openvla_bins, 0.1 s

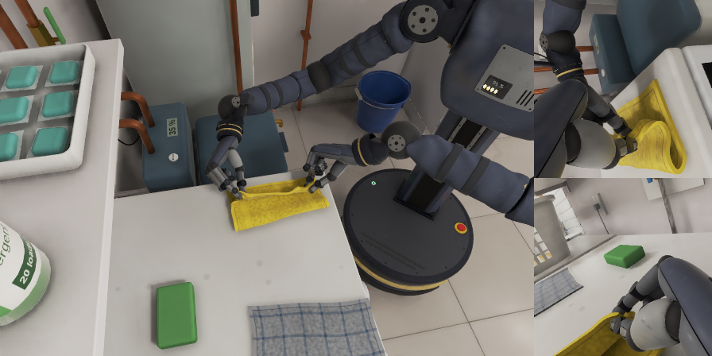R -62 33 787, 49 87 -8, -75 38 -54, 0, tips 13 39 124, 17 52 126, 6 44 64, -10 42 57, -22 41 51. L 100 17 797, -52 78 35, 59 62 -51, 0, tips 16 -40 125, 16 -54 126, 6 -45 64, -10 -42 57, -22 -41 51. Camera 1568, 0 -56 -83

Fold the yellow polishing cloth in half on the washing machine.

127 126 129 128 128 128 83 128 118 128 127 140 128 128 128 130 128 128 129 128 127 130 128 126 129 128 128 128 46 128 137 129 127 118 129 128 128 129 128 129 129 128 128 129
